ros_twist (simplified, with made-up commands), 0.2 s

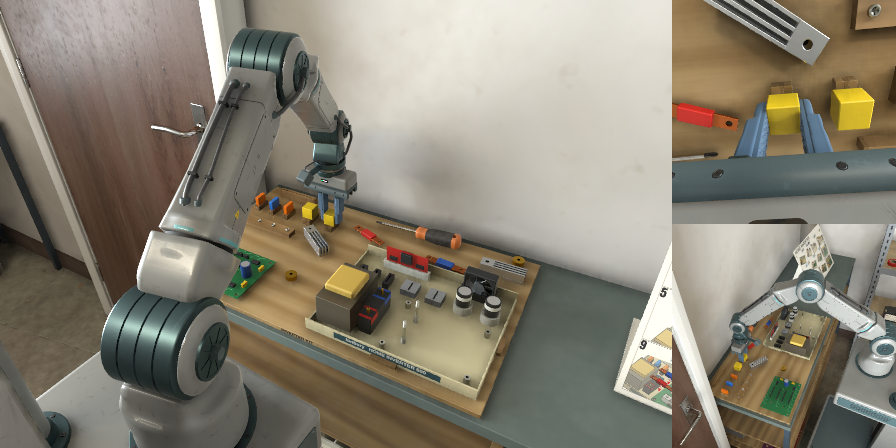R 634 174 42, 1 0 -100, -7 100 0, 27. Base. Camera -158 -390 702, 67 47 -57, 56 -83 -2

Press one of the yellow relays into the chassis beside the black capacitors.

twist: {linear: {x: -0.002, y: -0.004, z: 0.034}, angular: {x: 0.00, y: 0.00, z: 0.00}}
gripper: {position: 0.000}
cmd_vel: {linear: {x: 0.000, y: 0.000}, angular: {z: 0.00}}
